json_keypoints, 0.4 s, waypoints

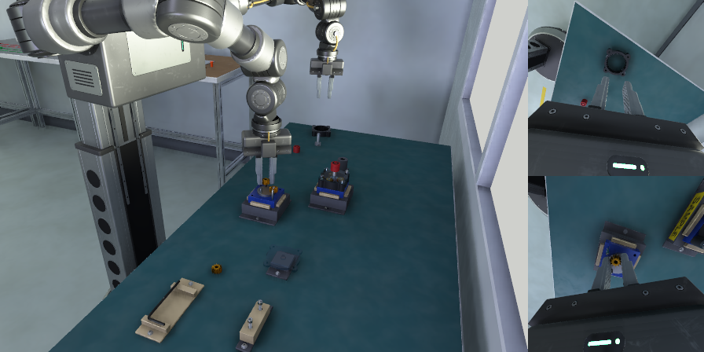R 463 -33 77, 0 0 -100, 79 62 0, 19. L 391 503 147, 0 0 -100, 91 42 0, 26. Base. Camera 864 -739 515, -44 77 -47, 86 50 1
{"right": {"points": [463.7, -33.8, 197.5, 448.2, -45.1, 77.5, 478.6, -21.2, 77.5]}, "left": {"points": [391.5, 503.9, 267.2, 412.2, 512.9, 147.1, 370.7, 493.9, 147.2]}, "base": [0.0, 0.0, 0.000]}

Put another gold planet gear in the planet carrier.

{"right": {"points": [462.2, -33.2, 188.2, 454.7, -39.4, 68.2, 470.6, -27.3, 68.3]}, "left": {"points": [390.7, 503.7, 267.2, 411.9, 512.7, 147.2, 370.4, 493.7, 147.2]}}
